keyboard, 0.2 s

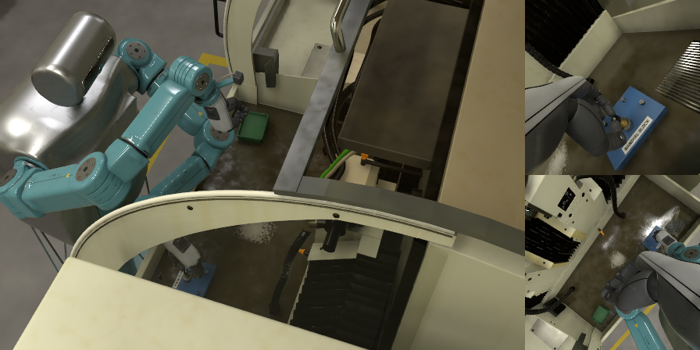R -47 1195 1109, 48 50 72, -6 84 -54, 0, tips 15 48 122, 23 49 125, 8 49 124. L -195 1616 914, 0 100 0, -84 0 54, 3, tips 18 -33 107, 18 -58 108, 7 -44 74. Base. Camera 1666, 0 79 61, 100 0 0

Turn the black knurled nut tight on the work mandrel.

L> s1 e13 x3 thumb 0 -1 -1 index 0 1 0 middle 0 0 -3
